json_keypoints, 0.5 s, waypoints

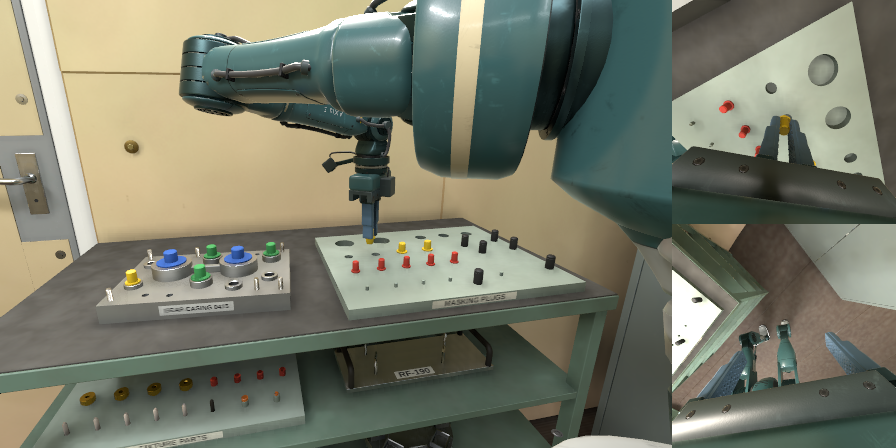R 341 -187 248, 0 0 -100, 0 -100 0, 110. L 399 384 70, 0 0 -100, 99 -11 0, 13. Base. Camera -270 210 292, 90 33 -29, 34 -94 -1
{"right": {"points": [341.3, -187.4, 368.2, 341.2, -122.3, 248.3, 341.1, -252.3, 248.1]}, "left": {"points": [398.6, 383.5, 189.9, 415.3, 381.6, 70.0, 382.6, 385.4, 69.9]}, "base": [0.0, 0.0, 0.000]}

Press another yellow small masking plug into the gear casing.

{"right": {"points": [340.8, -187.1, 368.4, 340.8, -122.0, 248.5, 340.7, -252.0, 248.4]}, "left": {"points": [331.6, 498.1, 232.4, 341.9, 496.9, 112.5, 321.5, 499.2, 112.4]}}
